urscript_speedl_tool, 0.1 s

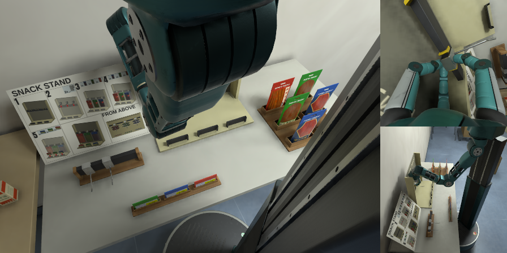R -134 504 665, 0 98 21, -65 16 -74, 14, tips 0 -8 150, 27 16 152, -6 3 150. Base. Camera 765, -3 79 62, 100 3 0

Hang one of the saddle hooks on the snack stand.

speedl(in_tool([0.006, 0.005, 0.028, 0.00, 0.00, 0.00]), a=5)
rq_move(255)
set_thumb([0.000, 0.000, 0.000])
set_index([0.000, 0.000, 0.000])
set_middle([0.000, 0.000, 0.000])
set_base([0.000, 0.000, 0.00])
